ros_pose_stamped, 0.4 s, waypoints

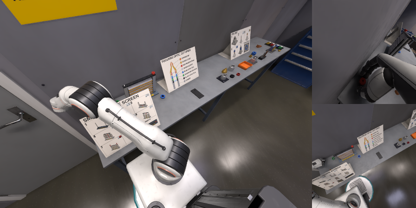R 724 229 26, 20 7 -98, 21 -98 -3, 38, tips 21 37 176, 34 96 178, 9 96 178, -14 57 94, -30 56 84. Base. Head -34 52. Camera 5 116 778, 51 -35 -79, -56 -83 0
pose: {position: {x: 0.7243, y: 0.2292, z: 0.0262}, orientation: {x: -0.989, y: -0.102, z: -0.102, w: 0.026}}
gripper: {position: 0.0384}
thumb: {thumb_x: 0.0208, thumb_y: 0.0367, thumb_z: 0.1763}
index: {index_x: 0.0340, index_y: 0.0963, index_z: 0.1780}
middle: {middle_x: 0.0089, middle_y: 0.0963, middle_z: 0.1781}
ring: {ring_x: -0.0138, ring_y: 0.0573, ring_z: 0.0936}
little: {little_x: -0.0301, little_y: 0.0556, little_z: 0.0843}
base: {forward: 0.0000, left: 0.0000, turn_left: 0.000}
head: {pan: -0.592, tilt: 0.907}

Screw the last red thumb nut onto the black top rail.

pose: {position: {x: 0.7251, y: 0.2295, z: 0.0237}, orientation: {x: -0.989, y: -0.102, z: -0.102, w: 0.027}}
gripper: {position: 0.0385}
thumb: {thumb_x: 0.0208, thumb_y: 0.0370, thumb_z: 0.1770}
middle: {middle_x: 0.0089, middle_y: 0.0966, middle_z: 0.1781}
ring: {ring_x: -0.0139, ring_y: 0.0575, ring_z: 0.0938}
little: {little_x: -0.0299, little_y: 0.0555, little_z: 0.0840}
